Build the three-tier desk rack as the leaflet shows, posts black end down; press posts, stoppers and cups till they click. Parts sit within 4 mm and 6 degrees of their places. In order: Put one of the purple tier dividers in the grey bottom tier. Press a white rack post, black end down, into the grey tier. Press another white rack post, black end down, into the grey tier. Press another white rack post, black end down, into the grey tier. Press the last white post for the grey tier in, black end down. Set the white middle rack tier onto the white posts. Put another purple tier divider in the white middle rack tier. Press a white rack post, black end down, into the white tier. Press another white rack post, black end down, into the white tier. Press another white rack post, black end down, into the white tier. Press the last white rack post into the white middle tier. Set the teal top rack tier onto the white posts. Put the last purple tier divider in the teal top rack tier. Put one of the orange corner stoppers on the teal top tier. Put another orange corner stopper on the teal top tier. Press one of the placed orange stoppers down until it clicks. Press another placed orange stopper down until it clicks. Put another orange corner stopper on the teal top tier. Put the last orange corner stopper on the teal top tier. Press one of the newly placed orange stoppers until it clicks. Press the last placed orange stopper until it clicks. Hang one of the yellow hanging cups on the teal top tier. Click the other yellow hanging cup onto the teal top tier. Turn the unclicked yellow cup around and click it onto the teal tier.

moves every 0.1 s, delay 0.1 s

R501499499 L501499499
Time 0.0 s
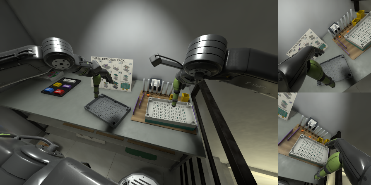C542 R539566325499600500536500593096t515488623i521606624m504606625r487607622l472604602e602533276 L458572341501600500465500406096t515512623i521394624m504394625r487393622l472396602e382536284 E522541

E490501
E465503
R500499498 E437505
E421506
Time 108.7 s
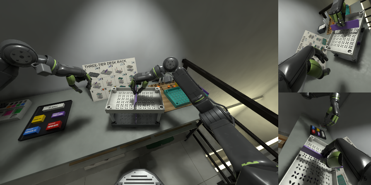C543 R497588346469595493405470506000t515539625i524553626m507554625r489543556l478542551e581587304 L433574338501600500437500422023t515472625i524434626m506434625r490460566l479461560e375558267 E500543

R502506500
R501504502
R501501504
R500499504
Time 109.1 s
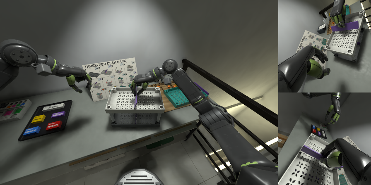C543 R497590347469595493405470506000t515539625i524553626m507554625r489543556l478542551e580587304 L433574338501600500437500422023t515472625i524434626m506434625r490460566l479461560e375558267 E500543

R500499503
R501502500503500500500
R502504497506500500500
R501504495
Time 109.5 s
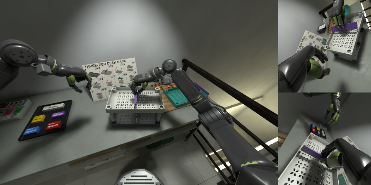C543 R497591348469595497405470505000t515539625i524553626m507554625r489543556l478542551e581588304 L433574338501600500437500422023t515472625i524434626m506434625r490460566l479461560e375558267 E500543

R501502495
R502501497
R504501498
R505501498
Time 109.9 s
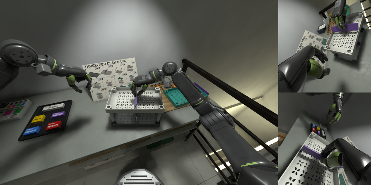C543 R497592347469595498405469504000t515539625i524553626m507554625r489543556l478542551e582589303 L433574338501600500437500422023t515472625i524434626m506434625r490460566l479461560e375558267 E500543

R504500498500500499500
R499500499500500492500
R493500499500500485500
R489499499501500481500
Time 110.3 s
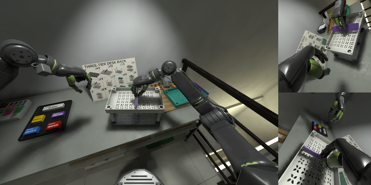C543 R497593347480598498402481505000t515539625i523553626m507554625r489543556l478542551e579585305 L433574338501600500437500422023t515472625i524434626m506434625r490460566l479461560e375558267 E500543

R489500499501500482500
R495502499500500489500
R502504499t501510497i499495498
R503507499
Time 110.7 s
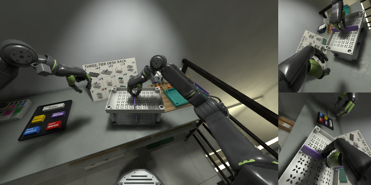C543 R495595347498600498400498504000t515539625i524553626m507554625r489543556l478542551e575579309 L433574338501600500437500422023t515472625i524434626m506434625r490460566l479461560e375558267 E500543

R502509499
R500508499
R500507499
hold
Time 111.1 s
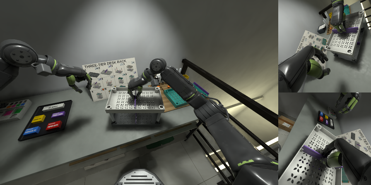C543 R495598347497600498400498504000t515539625i524553625m507554625r489543556l478542551e575582308 L433574338501600500437500422023t515472625i524434626m506434625r490460566l479461560e375558267 E500543

R501501499
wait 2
Rt501505499i499498499m500498499
Rt499500500i500499500m500499500
Rt500498500i500502500m500502500
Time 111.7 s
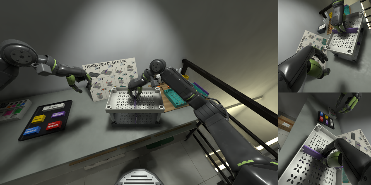C543 R495598347497600498400497504000t515538625i524553626m507554625r489543556l478542551e575582308 L433574338501600500437500422023t515472625i524434626m506434625r490460566l479461560e375558267 E500543

Rt500496500i500504500m500505500
Rt500491499i500512500m500511500r500499502l500499501
Rt500489499i500513500m500511500r501497503l501498505
Rt500493499i500509500r500498506l500499503
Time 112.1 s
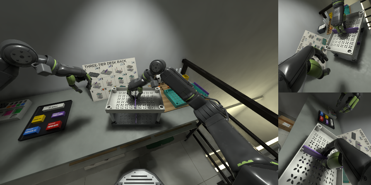C543 R495599347498600498400498504018t515530624i524563625m507564625r490541558l478541553e575582308 L433574338501600500437500422023t515472625i524434626m506434625r490460566l479461560e375558267 E500543

Rr500499504l501499505
Rl501499504
Rr500500502
R501496499r500500502l500499502
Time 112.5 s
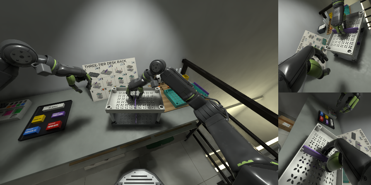C543 R495599347498600498400498504025t515527624i524566625m507567625r490540562l479539558e575582308 L433574338501600500437500422023t515472625i524434626m506434625r490460566l479461560e375558267 E500543

R501492498r500500502
R501485499r500500502l500500501 L502499499
R501478500500501500500r500500502 L503499500
R505476502500504500500r500500502 L507499503500499500500
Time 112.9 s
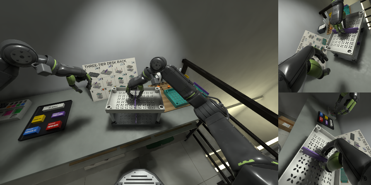C543 R495593347498600498400498505025t515527624i524566625m507567625r490540565l478539559e574579309 L434574338501600500437500422023t515472625i524434626m506434625r490460566l479461560e375558267 E500543

R511480505500508500500 L513500508500497500500
R518485510500512500500 L519501513500496500500
R521491513500515500500 L524501518500495500500
R523494515500517499500 L526502520501494501500
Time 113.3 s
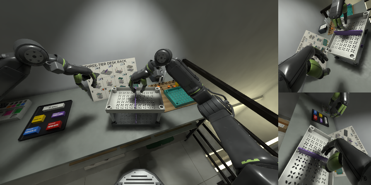C543 R501587351498600499402498522025t515527624i524566625m507567625r490540566l478539559e578576309 L441575344501600499442500419023t515472625i524434626m506434625r490460566l479461560e380559275 E500543

R524494515500517499500 L527502519501494501500
R524493514500517499500e516493496 L527502519500495500500
R523493513501518499500 L527503519500495500500
R522494514501518500500 L527504520501494500500
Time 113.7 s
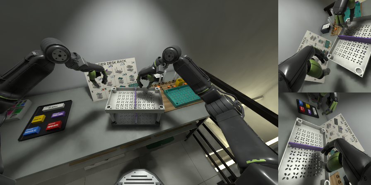C543 R511585358499600499412499547025t515527624i524566625m507567625r490540566l478539559e585573308 L452577353500600499448500414023t515472625i524434626m506434625r490460566l479461560e388559287 E500543

R522496514500517500500 L527505520501494500500
R522497514500517499500 L527506520501494500500
R522497514500517499500 L528507521500494500500
R522497514500517499500 L527507520500495500500
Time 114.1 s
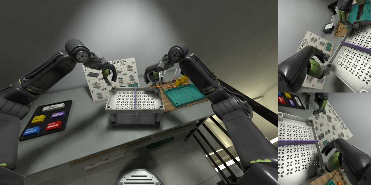C543 R520584365499600499427500568025t515527624i524566625m507567625r490540566l478539559e589572306 L464580363501600499457500410023t515472625i524434626m506434625r490460566l479461560e398560297 E500543

R521497513500516499500 L525506518501495500500
R517497510500513499500 L520505514501496500500
R511498506501509500500 L513504510501497500500
R506499503501505500500 L507502505
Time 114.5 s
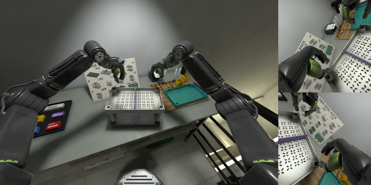C543 R527583370500600499442500581025t515527624i524566625m507567625r490540566l478539559e591571305 L472583370500600500462500408023t515472625i524434626m506434625r490460566l479461560e406560302 E500543

L503500501
hold
L500499499
hold
hold
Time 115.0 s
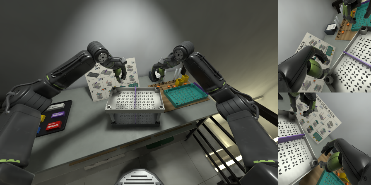C543 R528583371500600500443500582025t515527624i524566625m507567625r490540566l478539559e591571305 L473583371501600500462500407023t515472625i524434626m506434625r490460566l479461560e407561303 E500543

hold
R499499498 L499498499
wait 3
B501498501
B502493502
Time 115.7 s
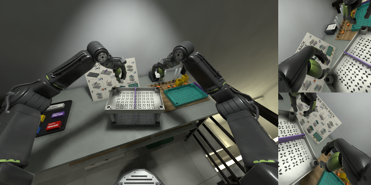C543 R527583370500600500443500582025t515527624i524566625m507567625r490540566l478539559e591571306 L473583371501600500462500407023t515472625i524434626m506434625r490460566l479461560e407560303 E500543

B504486505
B507478507
B510471510
R503500500 B512464512
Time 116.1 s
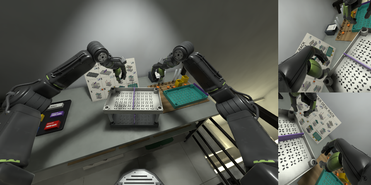C543 R528583371500600500443500582025t515527624i524566625m507567625r490540566l478539559e594571307 L473583371501600500462500407023t515472625i524434626m506434625r490460566l479461560e410560304 E500543

B513458514
B515452515
B517448517
B519443519
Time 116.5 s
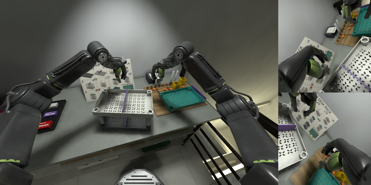C543 R528583371500600500443500582025t515527624i524566625m507567625r490540566l478539559e594571307 L473583371501600500462500407023t515472625i524434626m506434625r490460566l479461560e410560304 E500543

B520440520
B521437521
B522435522
B522434522
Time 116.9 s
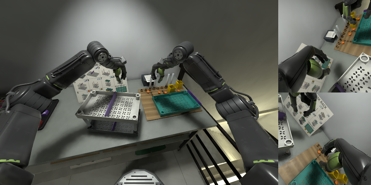C543 R527583371500600500443500582025t515527624i524566625m507567625r490540566l478539559e594571308 L473583371501600500462500407023t515472625i524434626m506434625r490460566l479461560e410561303 E500543

B522434522
B522434522
B521436521
B520439520
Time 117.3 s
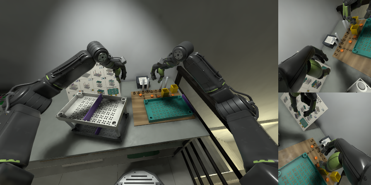C543 R527583371500600500443500582025t515527624i524566625m507567625r490540566l478539559e593571307 L473583371501600500462500407023t515472625i524434626m506434625r490460566l479461560e410561303 E500543

B519442519
B518446518
B516450517
B514456515
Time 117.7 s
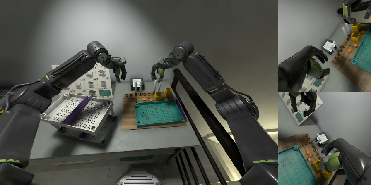C543 R527583370500600500443500582025t515527624i524566625m507567625r490540566l478539559e592571307 L472583371500600500462500407023t515472625i524434626m506434625r490460566l479461560e409560303 E500543

B512462513
B510468510
B508475508
B506483506
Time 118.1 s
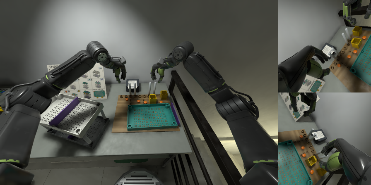C543 R527583370500600500443500582025t515527624i524566625m507567625r490540566l478539559e591571306 L472583371500600500462500407023t515472625i524434626m506434625r490460566l479461560e407560303 E500543

B503490503
hold
hold
hold
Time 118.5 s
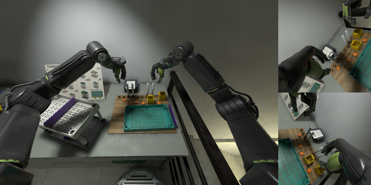C543 R527583370500600500443500582025t515527624i524566625m507567625r490540566l478539559e590571305 L472583370500600500462500407023t515472625i524434626m506434625r490460566l479461560e406560302 E500543

hold
hold
hold
hold
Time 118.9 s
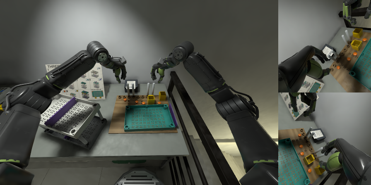C543 R527583371500600500443500582025t515527624i524566625m507567625r490540566l478539559e591571305 L473583371501600500462500407023t515472625i524434626m506434625r490460566l479461560e407560303 E500543

hold
R497501503t500496500i500504500m499504500 L501502503t500503499i500497499m500497500
R495505509t500495500i500506500m499505500 L503506509t500506499i500494499m500494500
R491510519i500505500 L505512518t500506500i500494500
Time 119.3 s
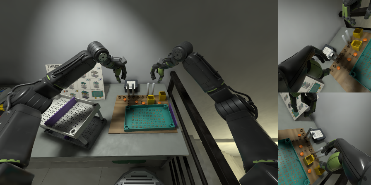C543 R526584373500600500443500582031t515524624i524570625m506570625r490540566l478539559e589571306 L473584373501600500462500407028t515475624i524432625m506431625r490460566l479461560e409561304 E500543

R488515527 L506517526
R486518532 L508521531500499500500
R486520533 L508522532
R487521527501499500500 L507521526
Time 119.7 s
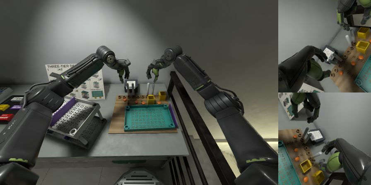C543 R520592386500600499443501582035t515522624i524572625m506572625r490540566l478539559e578571310 L476593386501600499463499407036t515479624i524428626m506428625r490460566l479461560e418564308 E500543

R489520520 L505520518
R493516511 L503515509
R497510503 L502510502
R500505500 L501504499
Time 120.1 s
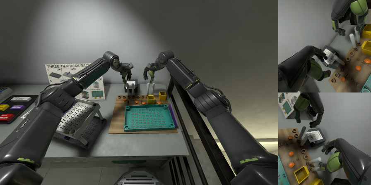C544 R517600392500600499442500581035t515522624i524572625m506572625r490540566l478539559e572572311 L478601391501600499463500407036t515479624i524428626m506428625r490460566l479461560e423566309 E500543

L500501499501499500500
hold
hold
R500503498 L500502499
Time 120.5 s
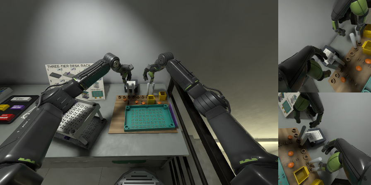C543 R517600392500600500442500581035t515522624i524572625m506572625r490540566l478539559e572572311 L478601391501600500464500407036t515479624i524428626m506428625r490460566l479461560e423567309 E500543

R501509498 L500507499
R502516499 L500515498
R501521499 L501521498
R501523498 L501522499
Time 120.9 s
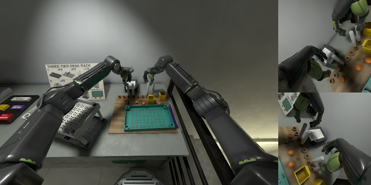C543 R517607392500600500442500581035t515522624i524572625m506572625r490540566l478539559e572576310 L478608391501600500464500407036t515479624i524428626m506428625r490460566l479461560e423570308 E500543

R500521498 L501519500
R500514498 L500514499
R500508499 L500508499e501501500
R501502499 L500503499
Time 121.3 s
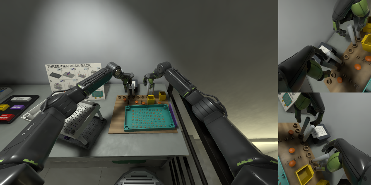C543 R517614392500600500442500581035t515522624i524572625m506572625r490540566l478539559e572579309 L478614392501600500464500407036t515479624i524428626m506428625r490460566l479461560e423573308 E500543

hold
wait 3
Rt500505500i500494500m500495500 Lt500493500i500507500m500506500
Rt500511500i500488500m500489500 Lt500487500i500513500m500512500
Rt500511500i500488500m500489500 Lt500487500i500513500m500512500
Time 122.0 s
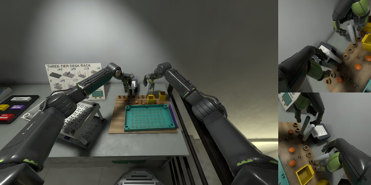C543 R518615392500600500442500581030t515524624i524569626m506569625r490540566l478539559e572579309 L478615392501600500464500407029t515476625i524431626m506431625r490460566l479461560e423572308 E500543

Rt500510500i500494499 Lt500496499i500503499m500502499
Rt500502500i500495499m500495500 Lt501486496i499507498m500506498r500499498l500500498
Rt500498500i500499500m501500500 Lt503477491i498512496m499511495r500500497
Rt501509497i499494499m500495498r500500499l501500499 Lt504471487i497516494m499515493l501500497
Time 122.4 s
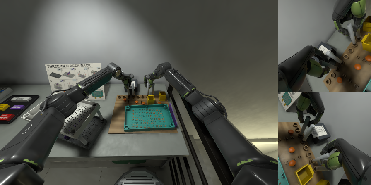C543 R518614392500600500442500581012t515533624i524559625m506560626r490540566l478539559e572579309 L478615392501600500464500407010t515465623i524440625m506439625r490460565l479461559e423572308 E500543

Rt503522491i498490496m500491495r500500497l501500497 Lr500500497
Rt503528488i498487495m499487494 Lt503474489m500513494r500500497l501500498
R500495499t502518493i498491496m499491496r500500497l501500497 L500495498t503476490i498513495l500500498
R500490499t501515495i498492497m499492497r500500497l501501498 L499490498t502477490i498512495m499512494r500500497l500500498
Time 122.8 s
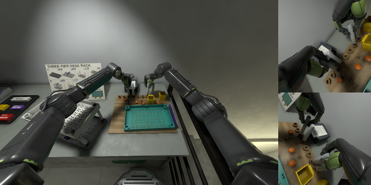C543 R518614392500600500442500581007t515536623i524557625m506559625r490540563l479539557e572579309 L478615392501600500464500407007t515464623i523442625m506440625r490460561l479461556e423572308 E500543

R499480498t501514495l501500498 L500480499t502479491i498511496m499511495l500500498
R499471498t501514495i499493497r500500497l500500498 L500470499t502481493i498509497m499510496r500499497l500499498
R500462499t501513496m500493497l500500498 L501461499t502482493l500499498
R501456500t501512496i499493498m500494497r500501497l500500498e497474507 L500456498t502483494m500509496l500499498
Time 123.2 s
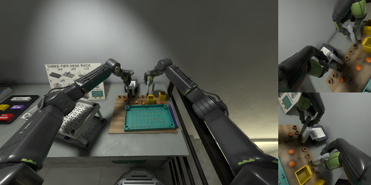C543 R517605392500600500442500581008t515535623i524558625m506559625r490540560l479539554e572574311 L478605392501600500464500407007t515463623i524442625m506440625r490460558l479460553e423567309 E500543

R502453499i498494498l500501498e497471507 L500453495500502501500t502484494i498509497r500499499
R504454496r500501498 L500453491500504501500t502485495i498508497l500499499
R506457490 L499455482500507500500m500508496r500499499
R509460485 L498458472500511499500r499499499
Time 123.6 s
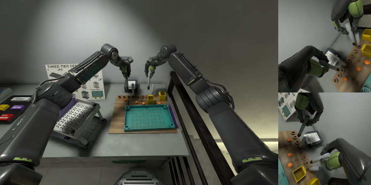C544 R518586391500600500442500581008t515535623i523558625m506559625r490541557l479540552e573564313 L478585389500600501460500408008t515464624i524442625m506440625r490459557l478459551e421558309 E500543

R512462481499499500500r500501499l500501499 L496460463500515500500
R514464479 L495463457499517500500e478488492
R518467482500499500500t501514495i499492497m500493497r499501499 L495467455499518500500
R522472487t501516494i499491497m500491496r499502499 L496470456499518500500
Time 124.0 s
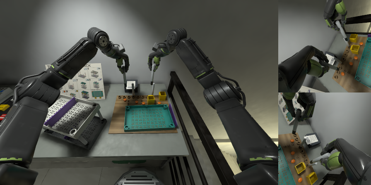C543 R524570384500600500441500581008t515535623i523558625m506559625r490542556l478541551e579558312 L476569373500600501441501420008t515464624i524442625m506440625r490458556l478458551e412554305 E500543

R527475495499499500500t500514495i499492497m500492496 L496475458499518500500
R530479500499499500500t500513496i499493498m500493497 L496480459499518500500
R530482502500499500500 L495485460499517500500
R528485502500499500500t501512496 L496487462499516500500
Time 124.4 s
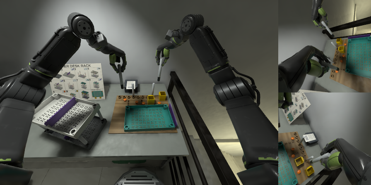C543 R536560382500600499440500580008t515535623i524557625m506559625r490543556l478542551e584553310 L475559355500600501421501438008t515464624i524442625m506440625r490458556l478458551e405552302 E500543

R521488501i498494498m500494497 L497490471499512500500
R514492500t501512496 L499494482499508500500
R507495500t501511496i499495498 L500497491
L500499497
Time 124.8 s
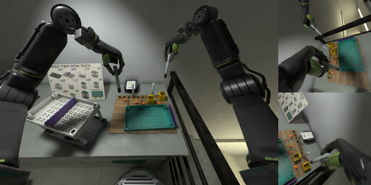C543 R544556383499600499439500579008t515535623i523557625m506559625r490543556l478542551e586551310 L474556345500600500413500451008t515464624i524442625m506440625r490458556l478458551e403552301 E500543

hold
hold
Rt501513496i498494498m500493497
Rt501515495i498492497m500492497 B499503499
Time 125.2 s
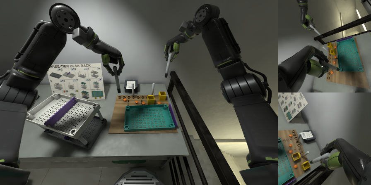C543 R544556383500600499439500579008t515535623i524557625m506559625r490543556l478542551e586551310 L474556345500600500413500451008t515464624i524442625m506440625r490458556l478458551e403552300 E500543

B497510497
B494517495
B491524493
B489530492
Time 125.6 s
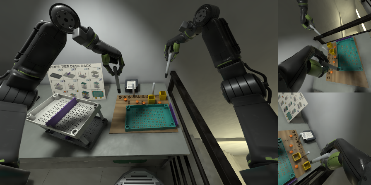C544 R544556383499600499439500580008t515535623i524557625m507559625r490543556l478542551e583551308 L473556345500600499413500451008t515464624i524442625m506440625r490458556l478458551e400552299 E500543

Rt501514496i499493498 B487536490
B486542488
B484547486
Rt501513496i498494498 B482551485
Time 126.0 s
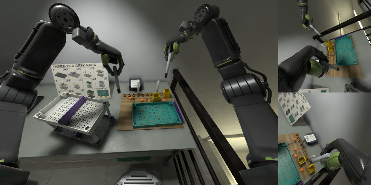C543 R544556383499600499439500579008t515535624i524557625m507559625r490543556l478542551e583551308 L474556345500600500413500451008t515464624i524442625m506440625r490458556l478458551e400552300 E500543

Rt501511496m499493497 B481556484
Rt501510497i499495498 B480560483
Rm499494498 B478563482
Rt501510497 B478565481
